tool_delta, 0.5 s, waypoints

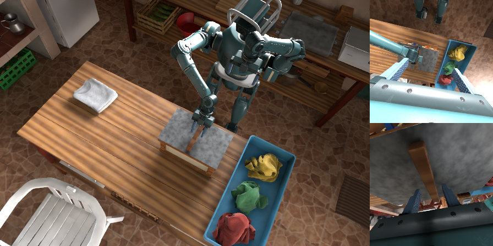R 149 1317 665, -24 87 -44, 88 0 -48, 52. L 312 937 761, 0 100 0, 88 0 -48, 110. Base. Camera 1548, 5 88 48, 100 -6 0

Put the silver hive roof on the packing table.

R498500526500500500501 L500500500 B500500500
